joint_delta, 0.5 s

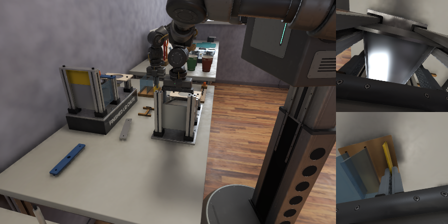R joints 88 58 -122 78 -56 6 41, 490 -540 854, 0 0 -100, -95 32 0, 3. L joints 98 -17 -117 90 -60 8 89, 414 -92 931, -1 -1 -100, 95 -32 0, 99. Torso joints 805. Base. Camera 519 652 1301, -8 -88 -47, -100 8 1

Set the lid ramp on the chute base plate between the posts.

R500500500501500499500497 L486499492494505488495490
